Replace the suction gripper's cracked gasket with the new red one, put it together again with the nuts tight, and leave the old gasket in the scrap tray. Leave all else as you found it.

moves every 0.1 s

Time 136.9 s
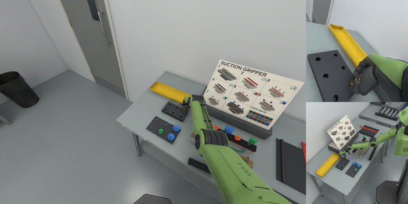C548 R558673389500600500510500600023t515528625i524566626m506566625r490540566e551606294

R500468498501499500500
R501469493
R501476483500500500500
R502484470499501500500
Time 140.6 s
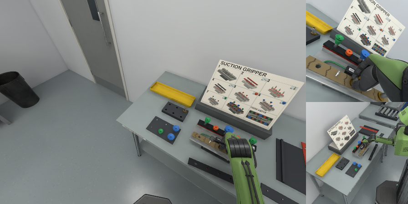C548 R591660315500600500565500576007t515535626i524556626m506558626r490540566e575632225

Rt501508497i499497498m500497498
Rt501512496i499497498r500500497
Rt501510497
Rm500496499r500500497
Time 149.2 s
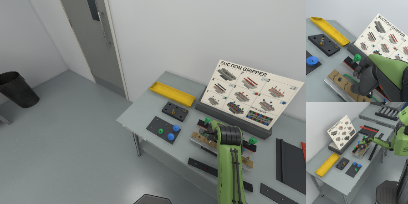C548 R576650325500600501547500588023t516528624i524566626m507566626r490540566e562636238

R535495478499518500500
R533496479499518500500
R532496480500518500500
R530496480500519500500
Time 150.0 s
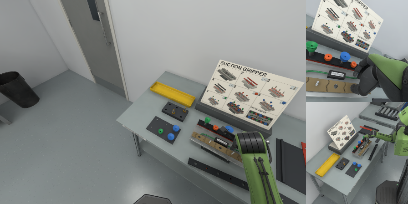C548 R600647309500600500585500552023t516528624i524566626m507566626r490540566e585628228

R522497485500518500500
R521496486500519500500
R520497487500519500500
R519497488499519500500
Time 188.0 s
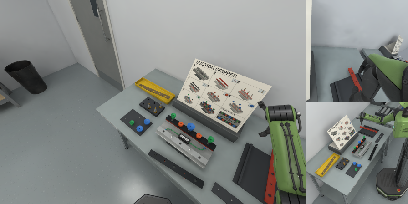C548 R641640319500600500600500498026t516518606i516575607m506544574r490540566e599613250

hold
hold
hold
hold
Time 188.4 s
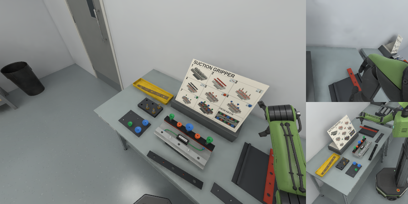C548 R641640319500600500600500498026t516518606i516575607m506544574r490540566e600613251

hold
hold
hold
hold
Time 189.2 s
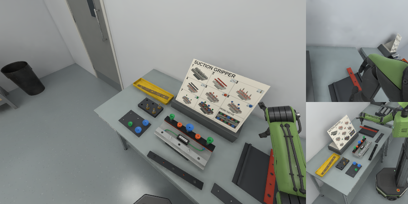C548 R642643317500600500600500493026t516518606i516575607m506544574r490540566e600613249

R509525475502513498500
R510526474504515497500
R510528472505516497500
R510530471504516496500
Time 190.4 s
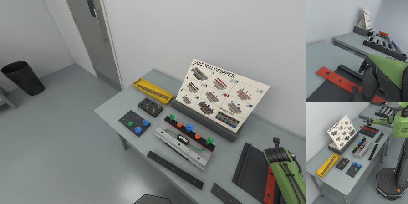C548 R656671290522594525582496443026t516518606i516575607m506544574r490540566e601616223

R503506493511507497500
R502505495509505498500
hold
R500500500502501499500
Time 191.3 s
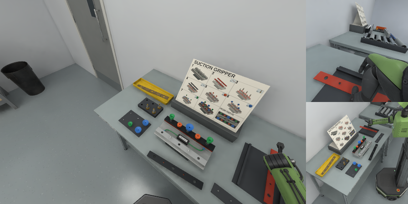C548 R657673289525591533579500439026t516518606i516575607m506544574r490540566e601615220

R495511506490492505500
R494512507489490506500
R495511507490489505500
R496510506491489504500
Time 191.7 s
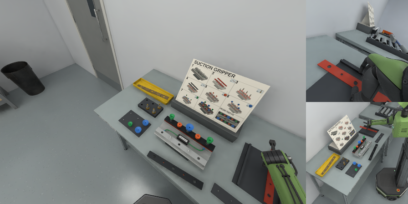C548 R654678291515596522587498450026t516518606i516575607m506544574r490540566e599618224

R496510505492493505500
R496509505493498505500
R497507505496506505500
R497506503497511505500
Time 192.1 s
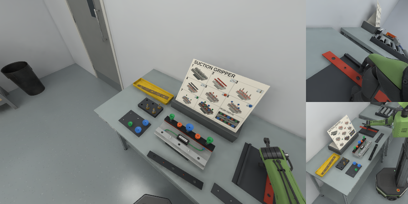C548 R653681293507599513588500453026t516518606i516575607m506544574r490540566e597619231

R497506502498505503500
R497508501500497501500
R498508499502498500500
R499508498505505499500
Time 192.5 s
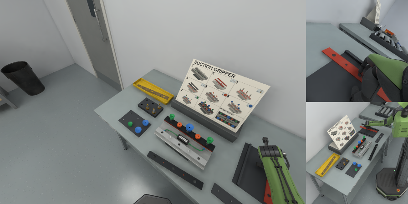C548 R652685293505599512587502451026t516518606i516575607m506544574r490540566e596620234

R499507499506508499500
R498506499505507499500
R497503503504506500500
R497501506502506501500
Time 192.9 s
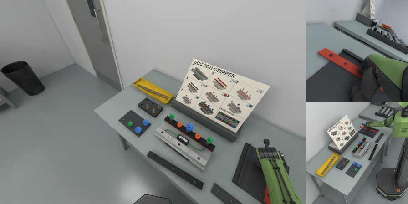C548 R651687293508598519582505442026t516518606i516576607m506544574r490540566e595621234

R497500507497503504500
R498499506492500506500
R498499505490499508500
R498499503491499508500
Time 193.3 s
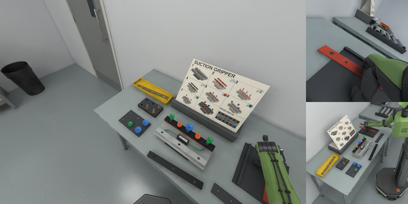C548 R650687295501599510580506440027t516518606i516576607m506544574r490540566e594620242

R494499501494499505500
R491499499i500499500
R493500502499500502500
R497500506499500503500
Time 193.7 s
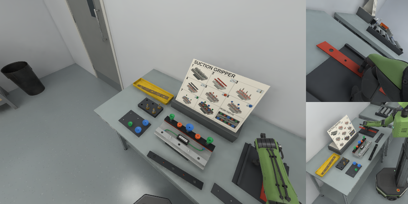C548 R647687296495600505580507440026t516518606i516576607m506544574r490540566e594620245

R499497505
R499494502500500499500
R502492498503501495500
R504492496508501492500
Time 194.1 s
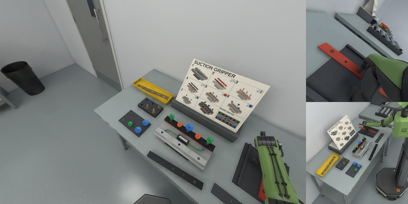C548 R647685297496600506580506440026t516518606i516575607m506544574r490540566e594620244

R504493495511501490500
R504493495511501491500
R508493492506501493500
R512494489501501495500
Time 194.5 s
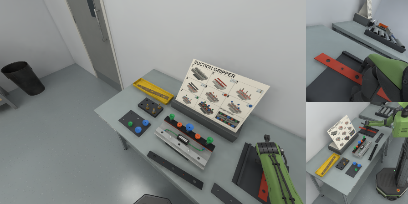C548 R650681295509598518580504439026t516518606i516575607m506544574r490540566e596620234

R509497492
hold
hold
hold
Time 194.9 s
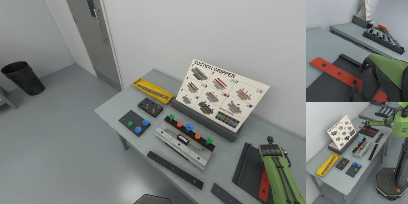C548 R652681293511598518579502439026t516518606i516575607m506544574r490540566e597620233

R501501500503498498500
R502503499505496497500
R503506498504493498500
R503506500501490499500
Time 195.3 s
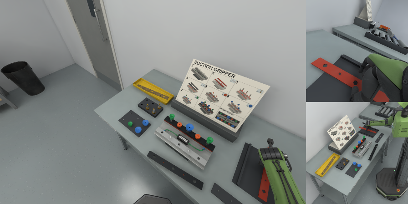C548 R653682293513597523583502444026t516518606i516575607m506544574r490540566e597620229

R502504501498488499500
R500502501496487500500
R500502500495486499500
R500501500496485499500
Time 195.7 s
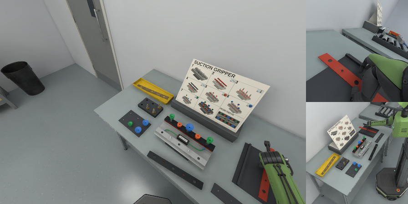C548 R654683293509597520591499459026t516518606i516575607m506544574r490540566e597619226

R500501500497486498500
R499501500498488498500
R499500500499489498500
R500500500498491499500
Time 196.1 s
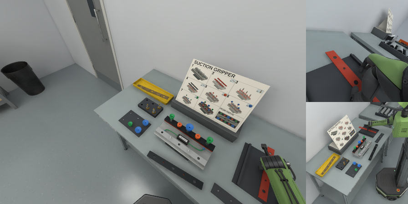C548 R653684293508598519597496477026t516518606i516575607m506544574r490540566e598618222

R500501500498499500500
R500501500499508502500
R499501501499514503500
R499501501499515503500
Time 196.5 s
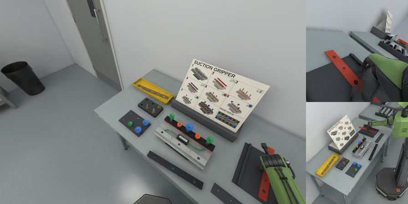C548 R654684293508598516596497471026t516518606i516575607m506544574r490540566e598619225

R500502501498515504500
R500501500497515504500
R500501500497515504500
R500501500497515504500
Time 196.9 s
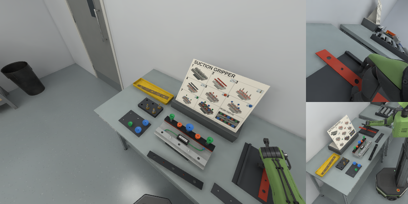C548 R653685293505599511587501451026t516518606i516575607m506544574r490540566e596620234

R500501500498515504500
R500500500498515503500
R500501500498514503500
R500500500498513503500
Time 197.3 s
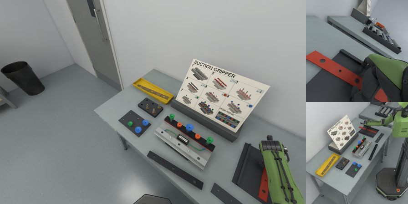C548 R653686293502600508575504433026t516518606i516575607m506544574r490540566e596618244

R500500499498514503500
R500500499498515503500
R500500500499516502500
R500500501499516502500
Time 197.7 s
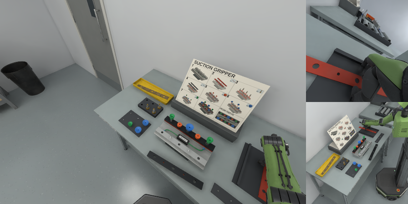C548 R653686292499600506559505419026t516518606i516575607m506544574r490540566e596615253

R500500500499516502500
R500500500500515501500
R500500499500515501500
R499500499500514502500
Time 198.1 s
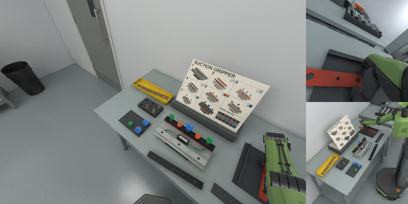C548 R654686292498600506539506408026t516518606i516575607m506544574r490540566e597610263

R499499499500504501500
R500500500499493500500
R500500498499485500500
R500500499499482500500
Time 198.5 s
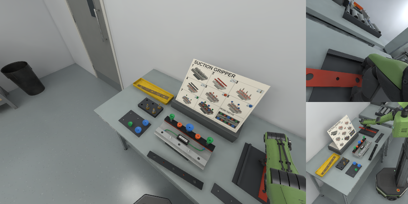C548 R653686292497600505543505410026t516518606i516575607m506544574r490540566e597610261

R499501500499481500500
R500501501500482500500
R500501501499483501500
R500501500499485501500
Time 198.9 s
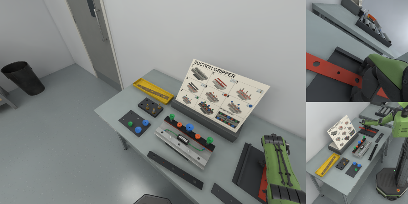C548 R653686292495600503565505424026t516518606i516575607m506544574r490540566e596615253

R500502500499486502500
R500502500498487502500
R500502501498488502500
R500502501498490502500
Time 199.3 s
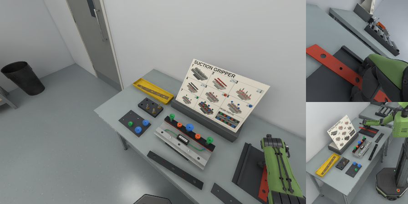C548 R653687292493600499578505437026t516518606i516575607m506544574r490540566e596617249

R500502501498494502500
Ri500501501
hold
hold
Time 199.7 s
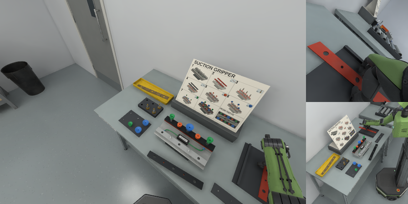C548 R653687292491600497581505442026t516518606i516575607m506544574r490540566e596617249

Rt500505500i500496501
hold
R500501501i501495501
Rt501502500i501495501
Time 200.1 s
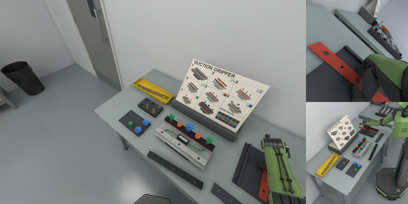C548 R653687292491600497581505442019t516523606i517570607m506544574r490540566e596617249

Ri501495501
Rt500498500i500495500
Rt500499500i499500500
Rt500502499i500498499m500500499r500500499
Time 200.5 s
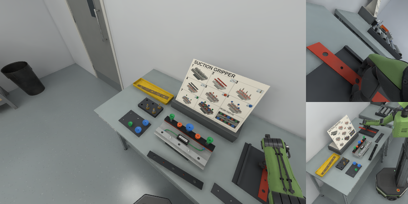C548 R653687292491600497581506442017t517522606i517566607m506544574r490540566e596617249

Rt500504499i500498499m500500497r500500497
hold
Rt500503499i500497499m500500497r500500497
Rt501503499i501496499m500500497r500500497
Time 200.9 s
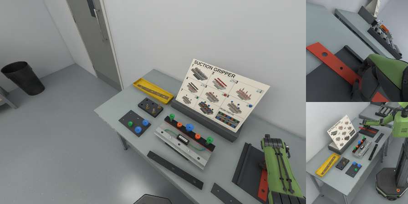C548 R653687292491600497581506442012t517527605i518564606m506544571r490540563e596617249

Rt501503500m500500497
Rt500503500i500496500m500500497r500500497
Rt500503500i500497500m500500497r500500497
Rt500503500i500496500m500500497
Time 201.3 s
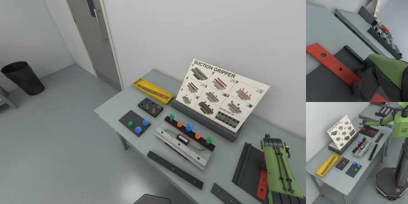C548 R653687292491600497581506442006t517531605i518560606m506544567r490540559e596617249

Rt500503500i500496500m500500497r500501498
Rt500501500i500499500m500500499
Rt500495502i499507501m500500503r500500503
Rt499488501i498515501m500499507r500499506
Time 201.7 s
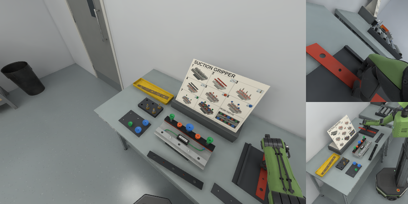C548 R653687292491600497581506442007t517530606i518562607m506543567r490541559e596617249

Rt498487502i498516501m500500509r500499508
Rt498488502i498513500
Rt499494500i499509500
Rt499496500i499506500
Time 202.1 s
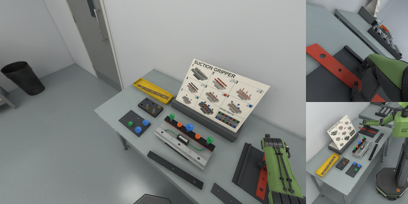C548 R653687292491600497581506442028t515517607i516577607m506543575r490540566e596617249

Rt500498500
R500498499501501499500t501499500
R500492499502502496500i500501501
R503482500503503494500t501501500i500498501
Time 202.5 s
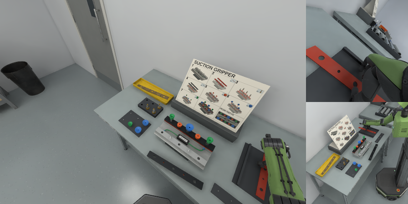C548 R653685292495600499580504440030t516516607i516580607m506543575r490540566e596617247

R507472501503505493500t500502500i500496501
R513463502501506494500
R521458503499507497500i500498500
R528454503497507499500
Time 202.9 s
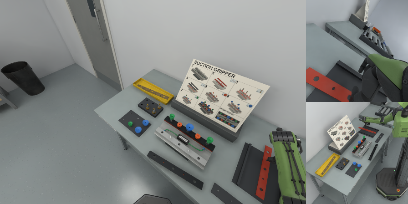C548 R661669293502600500575499433027t516518607i516576608m506543575r490540566e601614246

R529453501497508501500
R527453497497508502500
R524454494497508503500
R520458493498507504500
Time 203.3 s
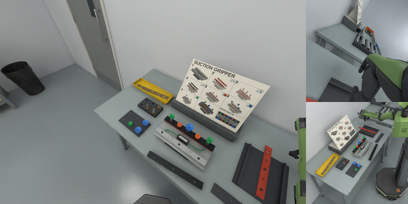C548 R671650292498600496567498426026t516518607i516576608m506543575r490540566e608603253

R515464493499506504500
R509476495499505503500
R504488497
hold
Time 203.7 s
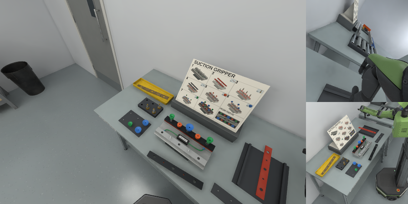C548 R674642290494600495562500422026t516518607i516576608m506543575r490540566e611595257

hold
hold
B496500504
B484500514
R500500499500500500500 B468499530
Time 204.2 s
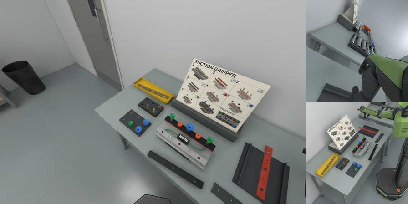C548 R674642289494600495563500422026t516518607i516576608m506543575r490540566e611595255

R498498497 B454498546
B447497553
R497498499 B446497552
B452498546
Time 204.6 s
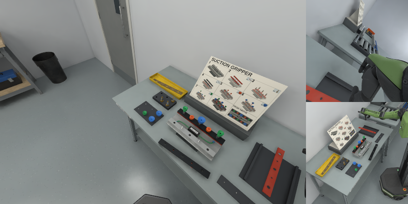C548 R675642290494600496563500422026t516518607i516576608m506544575r490540566e612596257

R502502502 B464498534
B481499519
hold
R501501503
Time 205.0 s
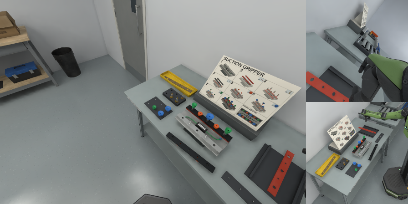C548 R674642291494600496563500422026t516518607i516576608m506544575r490540566e612596258

hold
hold
R500499497
hold
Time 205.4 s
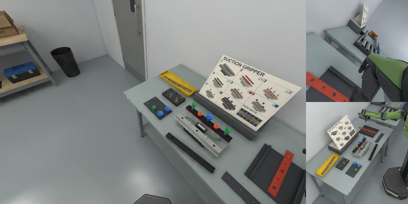C548 R674642290494600495563500422026t516518607i516576608m506544575r490540566e611596257

hold
hold
R500501500
R500504499e500505500
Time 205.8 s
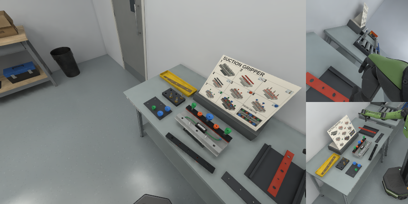C548 R675642290494600495563500422026t516518607i516576608m506544575r490540566e611596256

R499511499e500512500
R500519501e500519500
R500526501e499523501
R500528501e499524500
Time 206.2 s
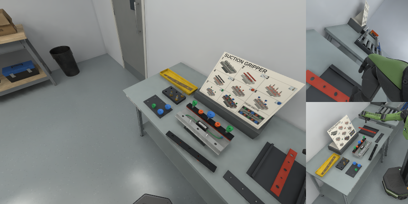C548 R675643290494600495563500422026t516518607i516576608m506544575r490540566e611596257

R500525500e499523500
R500522500e500522500
R500522500e500522500
R500522500e500523500
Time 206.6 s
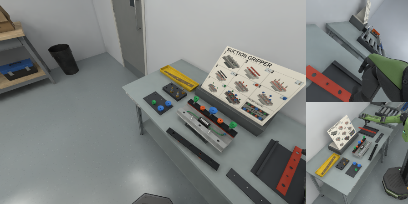C548 R675644290494600496563500422026t516518607i516576608m506544575r490540566e611596257

R500522500e500523500
R500522500e500523500
R499522500e500523500
R499518500e501522500
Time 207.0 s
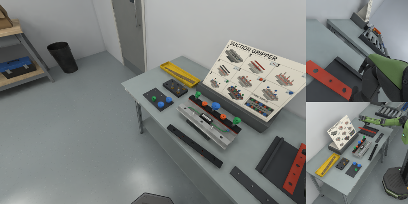C548 R675644290494600495563500422026t516518607i516576608m506544575r490540566e611596257

R500512500e501516500
hold
R500500500
R499499500
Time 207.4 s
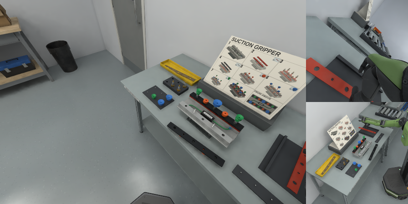C548 R675642290494600495563500422026t516518607i516576608m506544575r490540566e611595256

hold
hold
R498511502501500499500
R496522504502500498500
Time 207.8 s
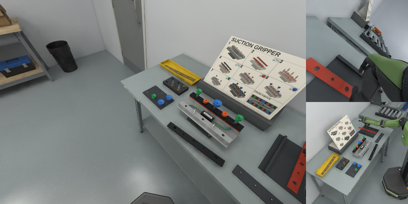C548 R674643290495600496563500422026t516518607i516576608m506544575r490540566e611596256

R494531504503500496500
R495531504503500496500
R497526502503499497500
R499518501502499497500
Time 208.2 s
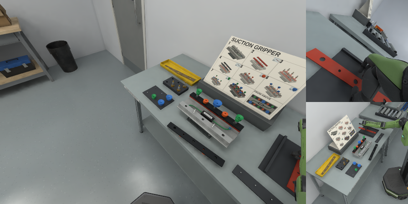C548 R673655292499600499563500422026t516518607i516576608m506544575r490540566e608601256

R500509500
hold
hold
Rt501505500i501495500
